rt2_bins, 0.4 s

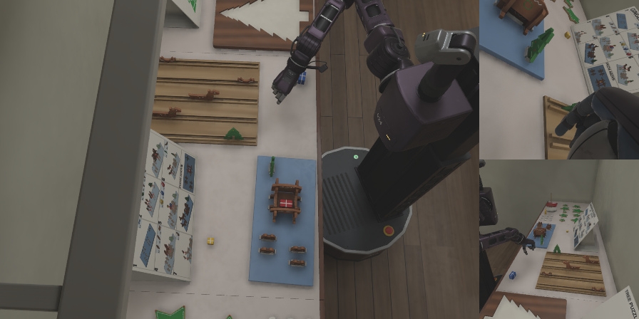R 324 -267 107, 11 -6 -99, 79 62 5, 26, tips 13 12 105, 13 66 105, 5 36 63, -8 34 56, -18 33 50. Base. Camera 706 424 1485, -12 -35 -93, -95 30 0

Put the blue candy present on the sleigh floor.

0 73 79 111 121 127 180 172 128 128 128 128 128 128 128 128 128 128 128 128 128 128 128 128 128 128
